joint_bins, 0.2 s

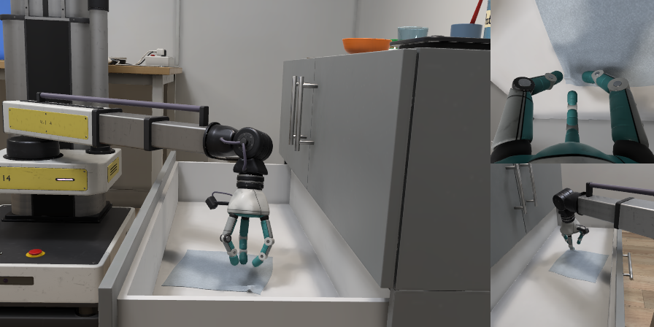R joints -57 142 139 -15 -84 -66, 506 595 367, 28 -5 -96, -53 83 -20, 35, tips 0 -25 147, 22 14 147, -21 13 147. Torso joints 123. Camera 1516 519 765, -98 7 -19, 6 100 4

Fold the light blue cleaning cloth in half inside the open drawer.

141 137 137 158 116 111 60 128 129 128 128 128 128 128 128 128 128
